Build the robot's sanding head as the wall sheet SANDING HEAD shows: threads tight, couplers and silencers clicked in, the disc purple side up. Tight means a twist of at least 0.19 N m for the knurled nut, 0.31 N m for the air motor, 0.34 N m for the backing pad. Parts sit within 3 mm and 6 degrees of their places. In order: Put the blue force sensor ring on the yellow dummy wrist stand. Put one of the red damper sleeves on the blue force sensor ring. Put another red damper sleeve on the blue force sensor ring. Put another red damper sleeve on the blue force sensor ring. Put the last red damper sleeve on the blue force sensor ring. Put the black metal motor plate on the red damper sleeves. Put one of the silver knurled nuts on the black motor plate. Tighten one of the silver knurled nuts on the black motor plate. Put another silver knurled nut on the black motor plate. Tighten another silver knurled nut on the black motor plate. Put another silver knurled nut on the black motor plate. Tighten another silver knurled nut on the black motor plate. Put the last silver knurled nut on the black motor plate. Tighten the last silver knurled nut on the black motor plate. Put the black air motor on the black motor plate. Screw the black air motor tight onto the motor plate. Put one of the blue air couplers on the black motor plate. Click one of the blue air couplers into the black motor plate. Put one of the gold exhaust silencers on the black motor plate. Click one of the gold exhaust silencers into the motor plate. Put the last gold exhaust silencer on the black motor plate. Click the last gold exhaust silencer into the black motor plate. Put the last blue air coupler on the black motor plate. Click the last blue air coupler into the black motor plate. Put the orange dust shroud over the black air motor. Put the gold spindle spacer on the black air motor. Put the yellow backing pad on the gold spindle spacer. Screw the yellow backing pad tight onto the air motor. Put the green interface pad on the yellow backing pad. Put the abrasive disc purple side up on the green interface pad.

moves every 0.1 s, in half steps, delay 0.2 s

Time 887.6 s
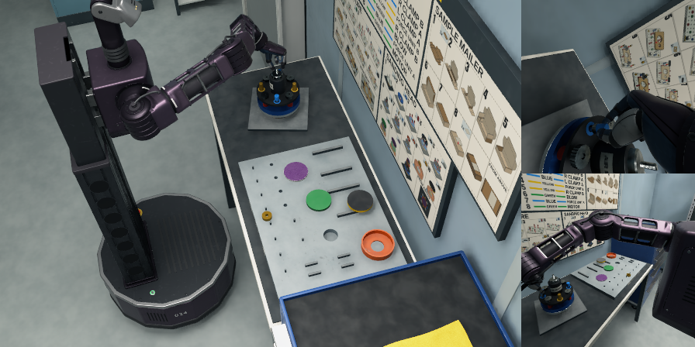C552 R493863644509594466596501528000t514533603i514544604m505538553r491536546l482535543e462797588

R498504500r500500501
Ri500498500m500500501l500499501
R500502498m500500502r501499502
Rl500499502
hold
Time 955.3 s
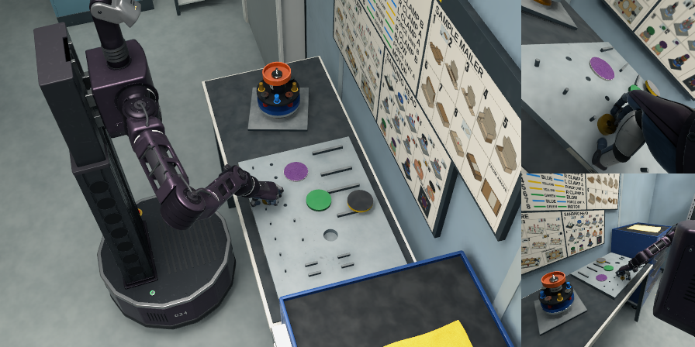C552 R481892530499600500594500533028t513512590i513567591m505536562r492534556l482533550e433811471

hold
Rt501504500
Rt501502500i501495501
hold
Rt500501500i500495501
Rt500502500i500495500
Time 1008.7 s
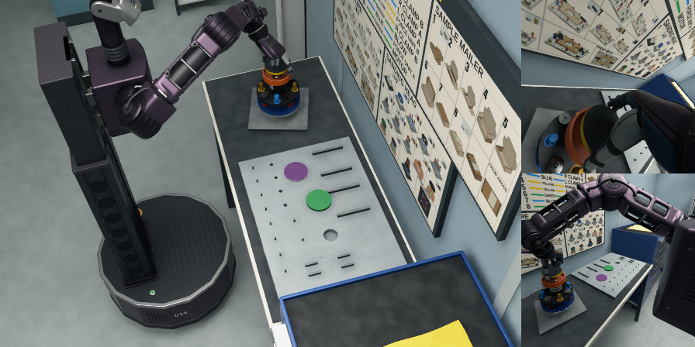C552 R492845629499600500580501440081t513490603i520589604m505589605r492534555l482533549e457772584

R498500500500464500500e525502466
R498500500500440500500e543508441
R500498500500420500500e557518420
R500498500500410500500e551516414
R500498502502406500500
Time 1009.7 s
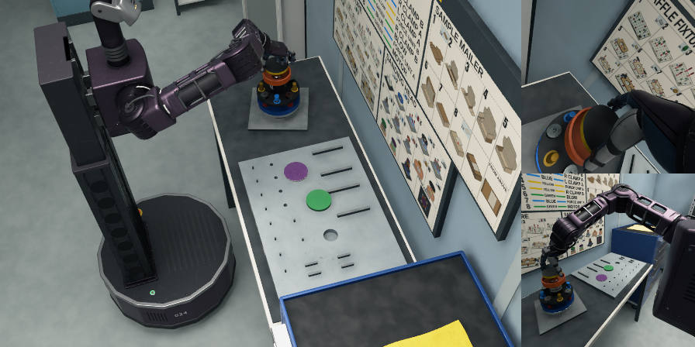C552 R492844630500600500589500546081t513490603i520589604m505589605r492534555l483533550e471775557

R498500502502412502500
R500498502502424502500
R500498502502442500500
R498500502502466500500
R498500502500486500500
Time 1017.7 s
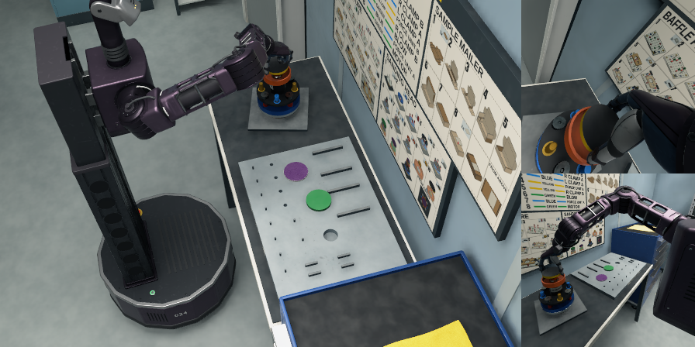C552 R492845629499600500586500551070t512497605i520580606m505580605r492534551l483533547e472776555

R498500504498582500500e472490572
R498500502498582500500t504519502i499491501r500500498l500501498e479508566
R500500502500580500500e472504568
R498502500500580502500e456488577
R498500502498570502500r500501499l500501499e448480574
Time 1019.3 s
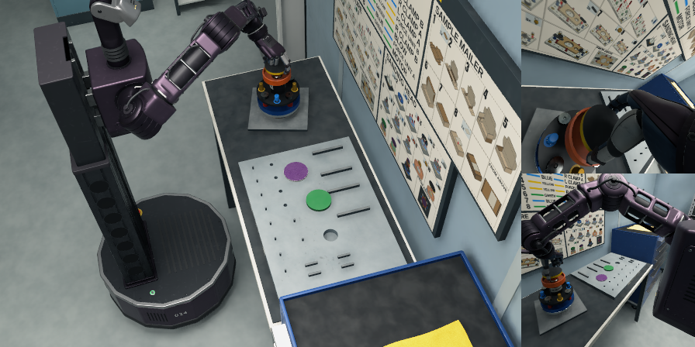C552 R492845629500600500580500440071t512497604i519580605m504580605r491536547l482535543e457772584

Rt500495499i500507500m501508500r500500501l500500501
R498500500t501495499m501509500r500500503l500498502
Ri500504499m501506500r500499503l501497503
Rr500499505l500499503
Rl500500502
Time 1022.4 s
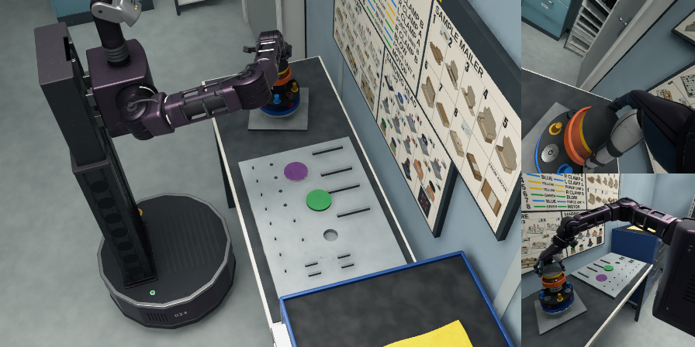C552 R493844630500600500525500597077t513494604i520582606m505584605r491533556l482533549e476786543

Ri500504499m500495500
R498500502500510500500m500499500e496482506
R498500502500524500500t500509501i500498501m500498500r500500499
R498500502500544500500t501517502i500494502m500495500r500500497l501500498
R496500502498564500500t501521501i499491502m500491500
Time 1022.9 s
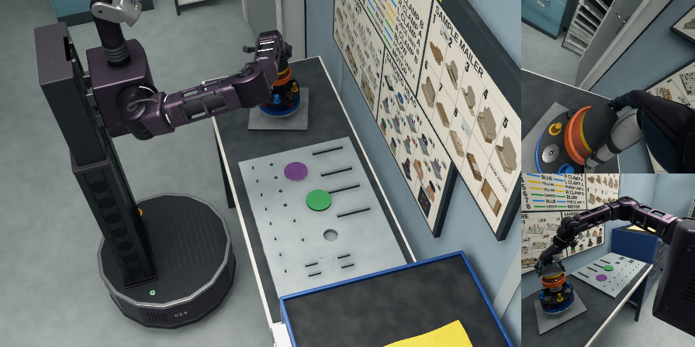C552 R493845630500600500532500595076t512495605i520586605m505581605r491533556l482533549e475783544

R498498504498576500500r500500497
R498498504500580498500t502517501m500490500l500500498e491486539
R498498504500582498500t503518501r500500498e495502540
R500500502500580500500t504518501r500500498l500500498
R500498504498580500500r500500498
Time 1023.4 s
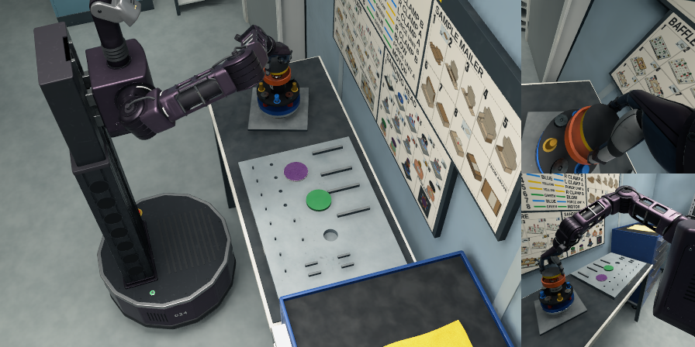C552 R492845629499600500582500558070t511498605i519582606m505580605r491533552l482533546e472776552

R498498504498580500500e476486570
R498498504498582498500i500496501m499491499r500501498l500501498e472488572
R500498504498582498500e479508566
R500500504498580500500e474506568
R500500502500580502500e456488577
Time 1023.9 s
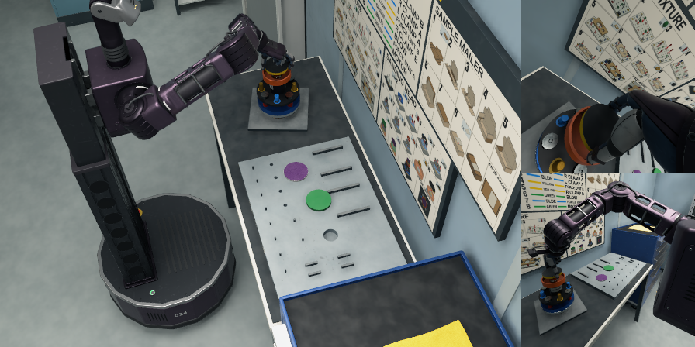C552 R492845629500600500600500492070t512498605i519582606m504579605r492534549l482534544e467775568

R500498502500572500500m501492500r500501499l500501499e446478574
R502498502500556500500e451486560
R502498502500534500500e469494540
R502498500500516500500
hold
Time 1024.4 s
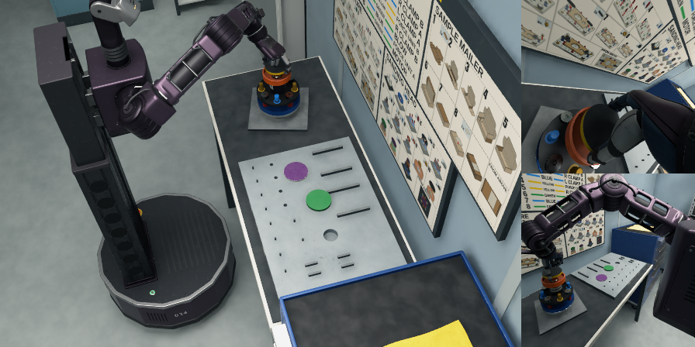C552 R491845629500600500582500442071t511498605i519583606m505580605r492535548l482535543e457772583

Rt505518501m500491500r500501499
hold
Rt504513502i500497501m500494500
Rt500504501i500499500m500498500r500500501
Rt499499500i500501500m500501500r500499501
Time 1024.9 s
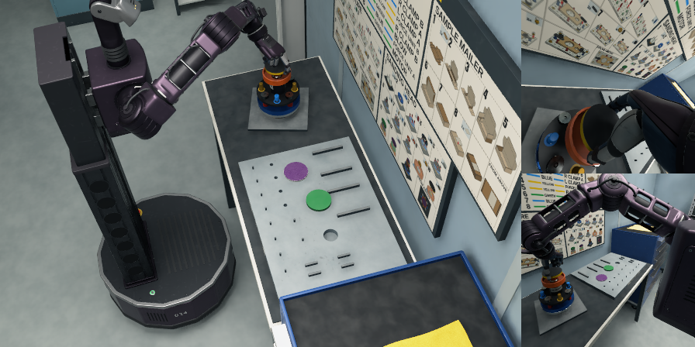C552 R491845629500600500580500440071t512498605i520583606m504580605r492536547l482535543e457772584

Rt500498500i500502500m500504500
Rt501496499m501507500
Rt502495499i500504499m501509500r500500503l500499501
Rt502495499i500504499r500499503l500498504
Rt501498500l500499503
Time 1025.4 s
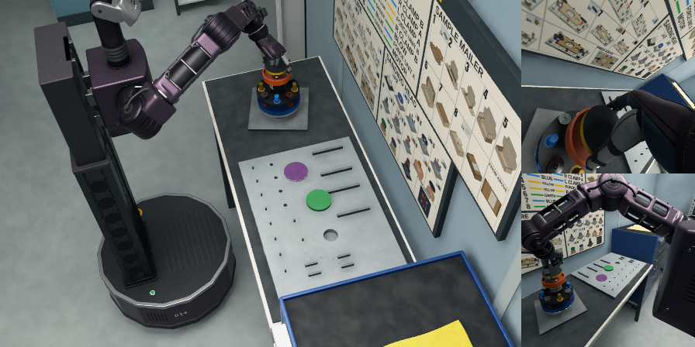C552 R492845629500600500580500440081t511492604i520585605m505587606r492535548l482535543e457772584

Rr500499505l501499505
Ri500501499
R498500502500496500500l501499503
R498500502500480500500e513500483
R498500500500460500500r500500501l500500501e529502462
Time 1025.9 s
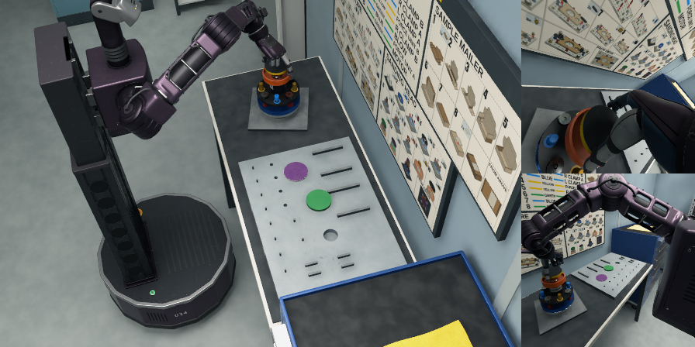C552 R492845629500600500581500441081t512490603i519586605m505590606r492533555l482533549e457772584

R498500500500436500500e547510436
R498500500500418500500e555518418
R500498500500408500500e547514414
R500498502500408500500
R498498502500408500500
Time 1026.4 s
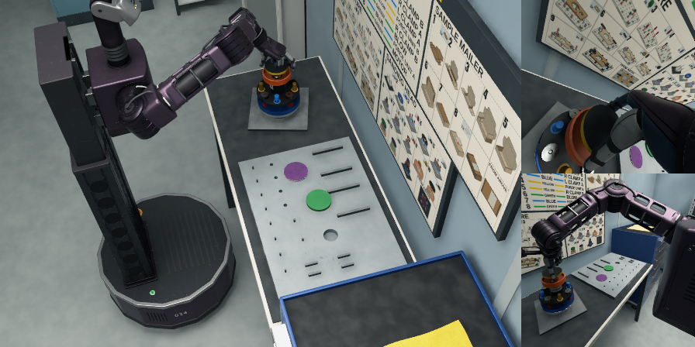C552 R492845629500600500600500494081t512490603i519585605m505590606r492533556l482533550e467775568

R496498502502408500500
R498500500502408500500
R498500500500408502500
R500500500500408502500
R500498502502414500500
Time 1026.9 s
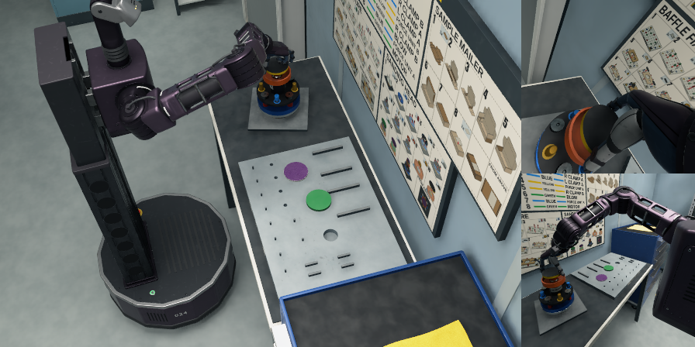C552 R492845630500600499572501569081t512490603i519586605m505590606r492533556l482533550e473777550

R498498502502428500500
R498500502502448500500
R498500502500470500500e507520493
R498500502500488500500e502504500
hold
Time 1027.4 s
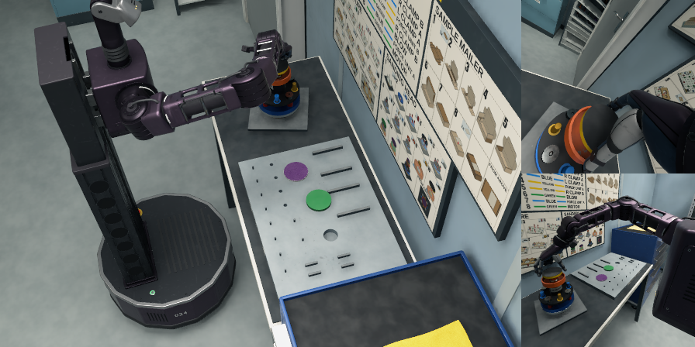C552 R493845630500600500526500597081t512490603i519586605m505590606r492533556l482533550e476785543

hold
hold
Rt500506501i501497500m500495500
Ri501497500
Ri500501500
Rt500499501i500504499m500496500
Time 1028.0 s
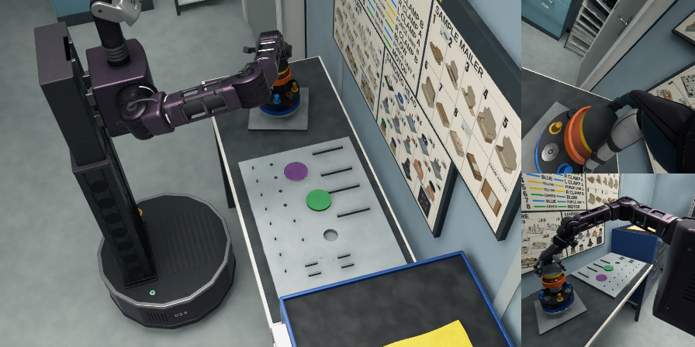C552 R493845630500600500525500597080t512492604i520583606m505586606r492533556l482533550e476785543

R498500500500508500500m500496500
R498500502500524500500m500496499
R498500502500544500500m500496500
R496498504500562500500m500495500
R496498502500574500500m500495500
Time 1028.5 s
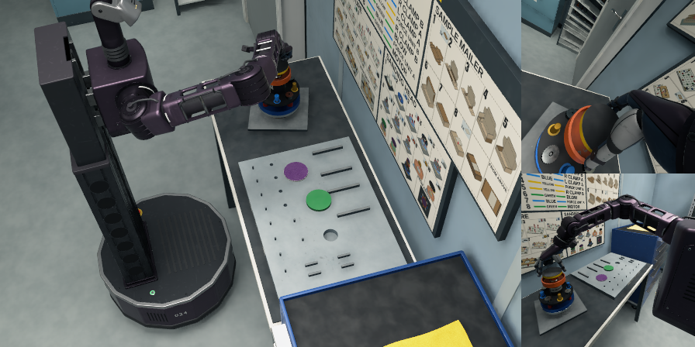C552 R493845630500600500540500592079t512492604i520587605m505581605r492533556l482533550e475781545

R496498502500580500500t500506502i500498501m500498500e489482539
R498500500500580500500t500514503i500495502m500495500r500500498l500500498e495500542
R498500500500582500500t501520503i499492502m500491500e492500550
R498500500500580500500t501519503i499492502m500489500r500500497l501500498
R498500502498580500500t501518502i500495501m499489499l501500498e477488566
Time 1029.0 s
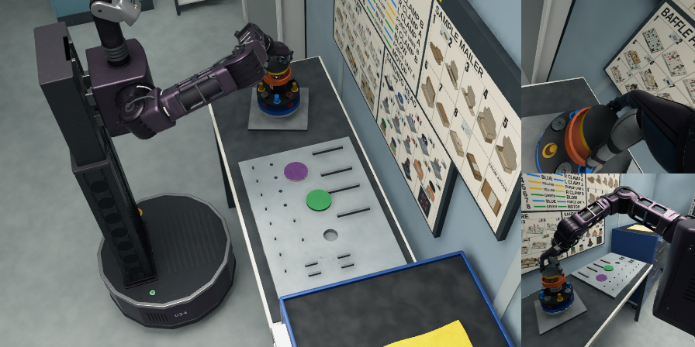C552 R492845630499600500588500547073t512495605i520583606m506580605r492533554l482533549e472776555

R500502502498580500500r500500498e472490570
R500502500500580498500r500500498l500500498e479506566
R498502500500580498500r500500498l500500498e475508564
R498502500498580500500e458492575
R498502500498570500500i499497501r500500498l500500498e448480576
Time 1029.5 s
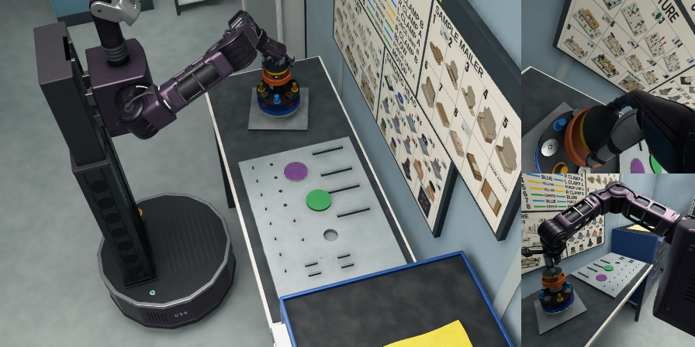C552 R492845629500600501599500486072t512495605i520581607m505579605r492533551l483533546e468775568

R498500500500556500500e453484562
R498500500500536500500e469492540
R500500500500516500500r500501499l500501499e484498521
hold
hold
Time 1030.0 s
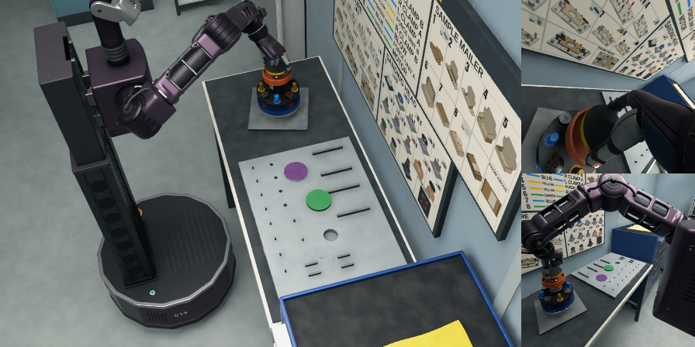C552 R492845629500600500580500440072t512496605i520582607m505579605r492533549l482533544e457772584

hold
Rt501509501i500498500m500495500
Rt499500500i501500500m500499500
Rt500498500i500502500m500502500
Rt500496499m500504500
Rm500505500
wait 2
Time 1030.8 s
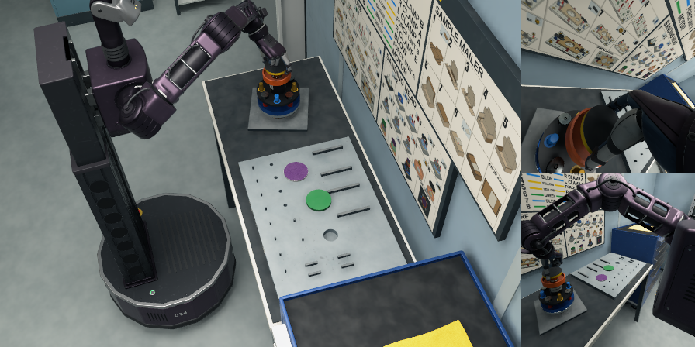C552 R492845629500600500580500440078t511492604i520583606m505582605r492534548l482534543e457772584

Ri500502500
hold
Ri500502499m500502500r500500501l500500501
Rt501499500i500503499m500505500r500500502l500499503
Ri500504499r499501504
Rt501499500i500504499r500500503l500499504
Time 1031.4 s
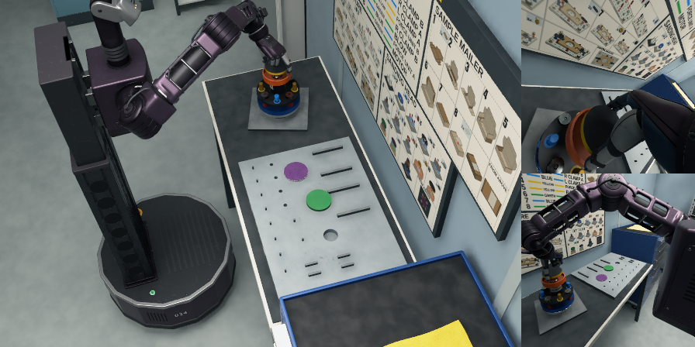C552 R492845629500600500580500440081t512491604i520585606m505587605r492534549l482534544e457772584

Rr500500502l500500503
R498498500500490500500r500500502l500500503
R498498500500474500500m501500500e518498473
R498498500500450500500r500500502e538506449
R498500500500426500500e554518424
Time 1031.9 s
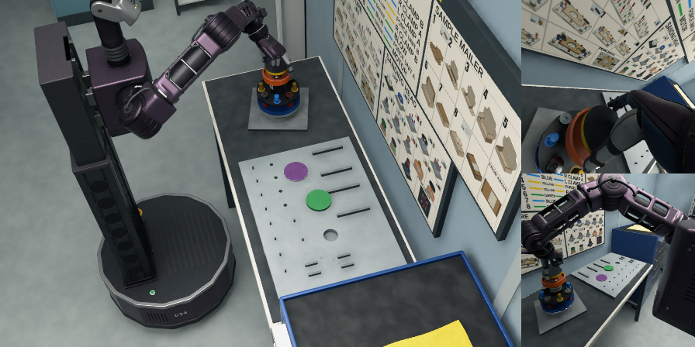C552 R492845629500600500585500447081t513490603i520589604m505590605r492534553l482533549e458772582

R500498500500412500500e555518414
R500498500502408500500r500500501
R498498502502408500500
R496500502500408500500
R498500502500408500500
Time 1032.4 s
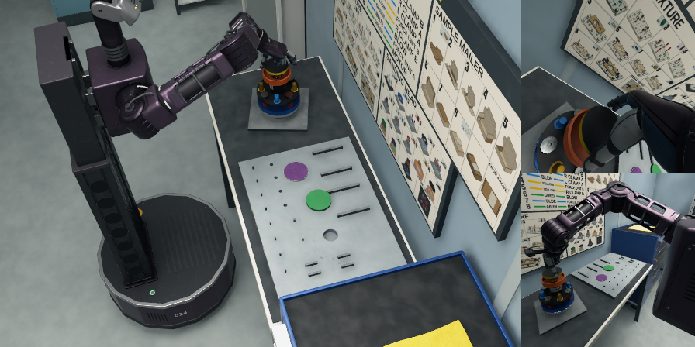C552 R493845629500600500600500509081t513490603i520589604m506590605r492534555l482533550e468774566

R498500500500408502500
R498500500500410502500
R498500502502410500500
R500500502502418500500
R500498502502436500500
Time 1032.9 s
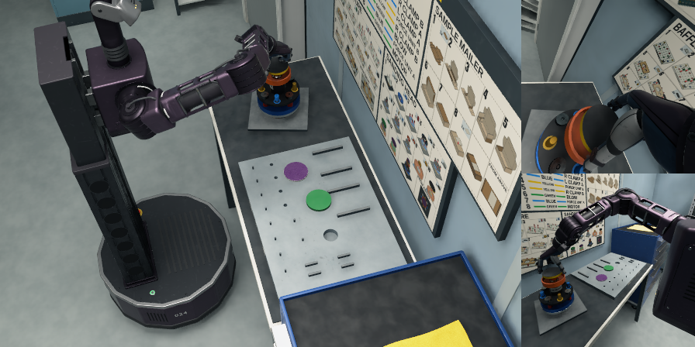C552 R492845630500600499556501583081t513490603i520589604m506590605r492534555l482533550e474779547

R500498504502456502500
R498500502500478500500
hold
hold
hold
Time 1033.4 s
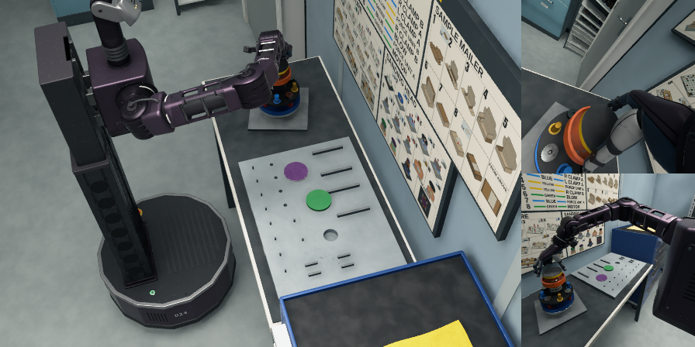C552 R493845630500600500525500597081t513490603i520589604m506590605r492534555l482533550e476785543

Rt500504501i500496501m500494500
Ri500495501
Rt500504501i500495501m500494501
Rt500506500i500495500m500494500
hold
Rt499500500i500499500m500495500
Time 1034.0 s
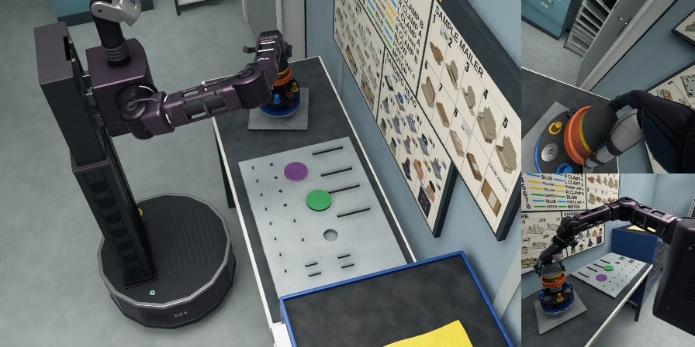C552 R493845630500600500525500597078t513494604i520583606m506584605r492534555l482533550e476785543

Rt500504501m500499500
Rt500512502i500496501m500496500r500500499l500500499
Rt501520502i500492501m500493500r500500497l501500498
Rt501521501i500491501m500491500
R498498504500502500500i499491501r500500498l501500498
R498498504500514500500t502519501m499490500r500500498l500500498
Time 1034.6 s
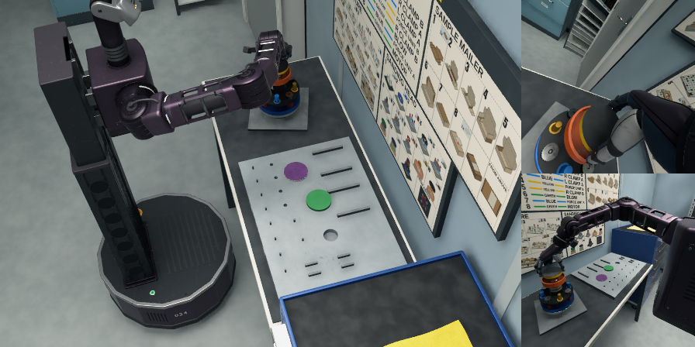C552 R493845630500600500525500597070t512498605i520581606m506580605r492534553l482533548e476785543

R498498502500530500500r500500498
R498498502500552500500r500500498l500500498
R498498502500568500500
R498500502500578500500r500500498l500501498
R498500504498580500500e488484543
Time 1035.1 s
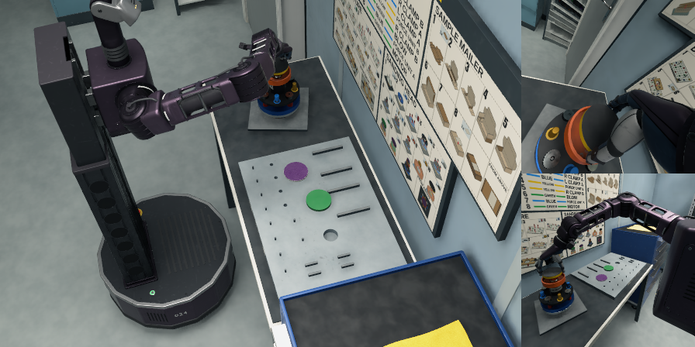C552 R493845630500600500554500584070t513498605i520580606m505579605r492534550l482533545e474778547

R498500504498580500500e490496549
R500500504500582500500m501491500r500501498l500501499
R500500504500582498500
R500500504498580500500e474486570
R500500504498580500500e472492570
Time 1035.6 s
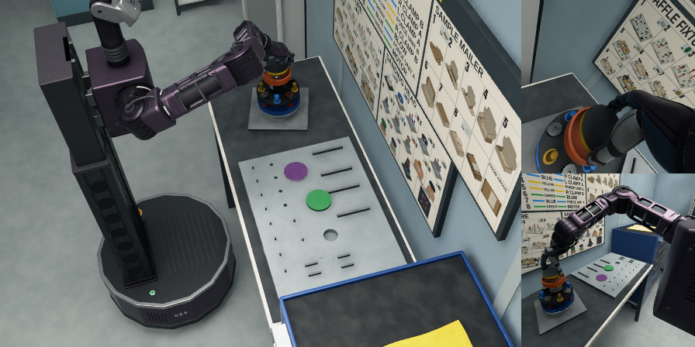C552 R492845629500600501596500529070t511497605i520580606m505579605r492535548l482535543e471776559

R500500502498580500500t504520501m500492499r499501499e479508566
R500500502498580500500e468502570
R500500502498580502500e451484578
R500500502498568500500t506521502i499493501e448480572
R500498502500550500500e455488557
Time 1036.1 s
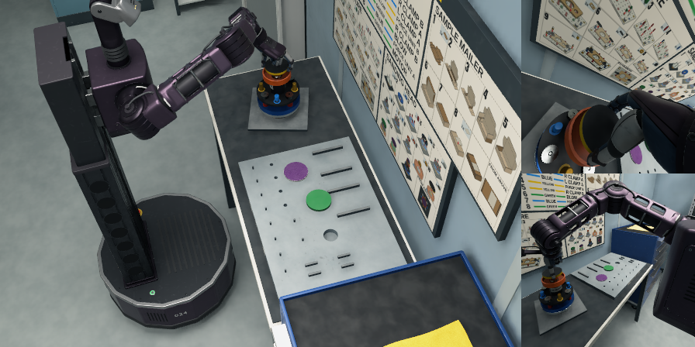C552 R492845629500600500592500461070t511497604i519579606m505579605r491536547l482535543e463774577

R502498502500528500500e473494532
hold
hold
hold
Rt504516501i500494500m500493500
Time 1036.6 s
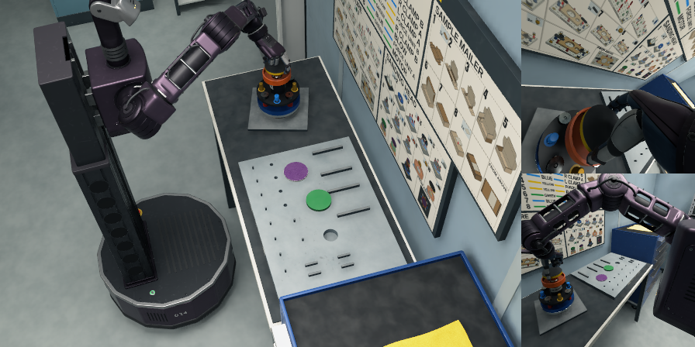C552 R492845629500600500580500441070t512497605i519580606m504580605r491536547l482535543e457772584

Rt502506501i500498500m500497500
Rt500499500i500501500m500501500
Rt500497500i500503500m500503500
Rt500496500i500502501m500505500
Rt501496499i500506499m501509500r500498502l500499503
Rt502496499i501505499r500498505
Rt501498500i501504499r500499504l501498503
Rl501499504
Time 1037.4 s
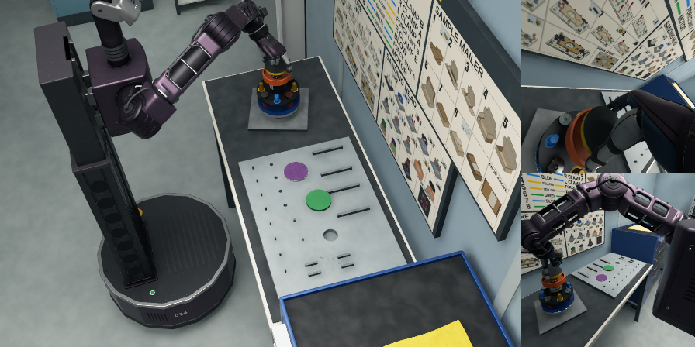C552 R492845630500600500580500441081t512491604i519585606m505587605r491534548l482534544e457772584

R496500500500484500500r500500502e511500485
R496500498500464500500e525500464
R498500498500440500500r500500502l500500501e543508439
R498500500500420500500r500500502l500500501e557520420
R500500502502410500500e551516414
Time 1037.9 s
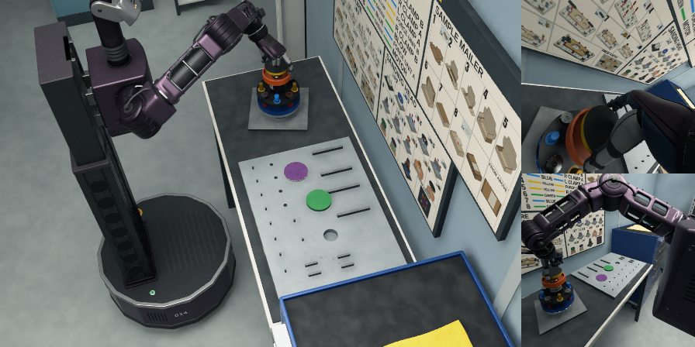C552 R492845629500600500589500455081t512490603i520588605m505590605r491534553l482533549e461773578

R500500502502408500500r500500502
R498498502500408500500
R496498502500408500500
R496500502500406500500
R498500500500408502500
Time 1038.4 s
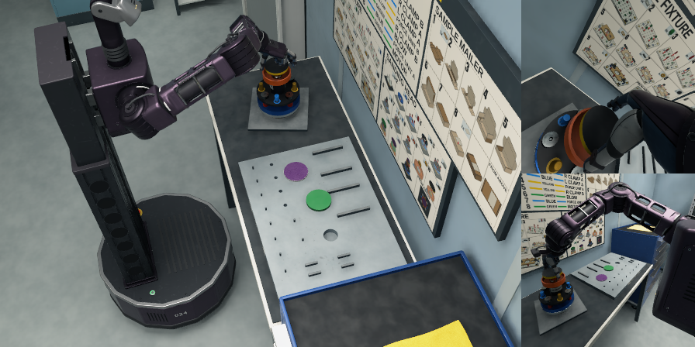C552 R493845630500600500597500523081t512490603i520588605m505590605r491534555l482533550e470774561

R498500502500410502500
R500500502502412502500
R500500502502424500500
R500498502502442500500
R498498502502466500500
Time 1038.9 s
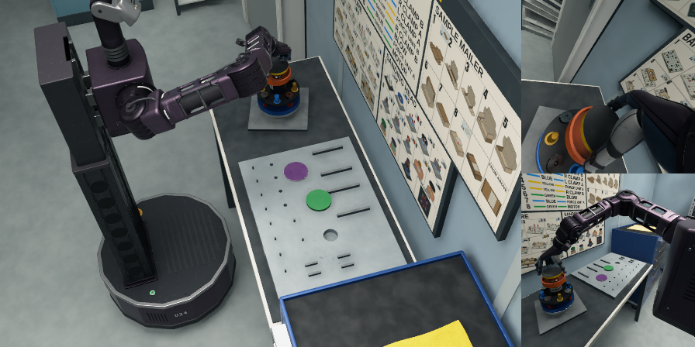C552 R492845630500600499551501586081t512490603i520588605m505590605r491534556l482533550e474780546

hold
R498500502500496500500
hold
hold
hold
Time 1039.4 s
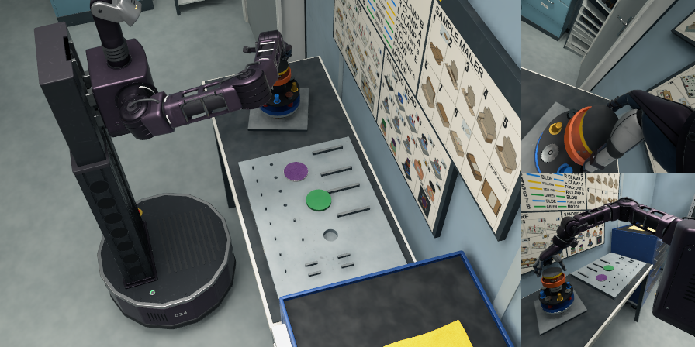C552 R493845630500600500524500597081t512490603i520588605m505590605r491534556l482533550e476786543

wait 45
Rt500510501i500495500m500495500
hold
Rt500508501i500496500m500495500
Rt500501501i500504499m500495500
R498498502500508500500m500495500
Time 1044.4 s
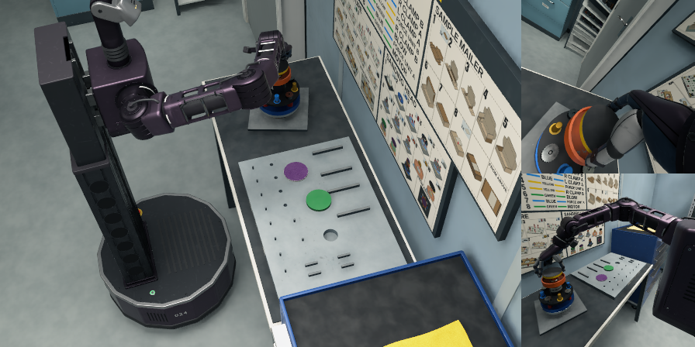C552 R493845630500600500524500597076t512495604i520583606m505586605r491534556l482533550e476786543

R498498502500522500500m500495500
R498498502500538500500t500501500m500495500e487458517
R496500502498554500500m500495500e482450527
R496500502498566500500t501509502i500497501m500496500r500500499
R496500502500570500500t501517502i500493502m500493500r500500497l500500498
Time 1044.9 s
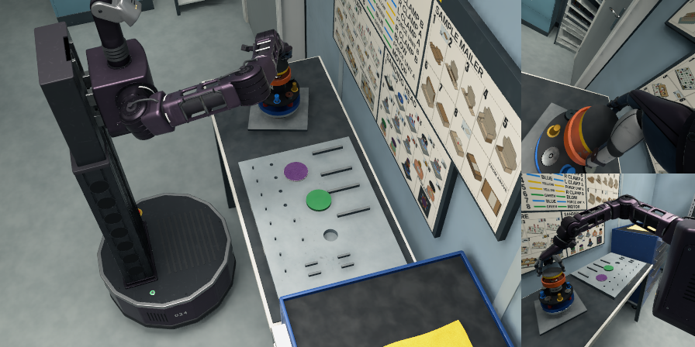C552 R493845630500600500538500593076t512494604i520587605m505580605r491534556l482533550e475782545

R498498500500570500500t502524502i500490503m500489500l501500498e495498532
R498498502500570498500l501500498e497506536
R500500502500564498500i499493501m499487499r500500498l501501498
R500500504500550500500r500500498
R500500502500532500500t503522501i499495501r500500498l500500498
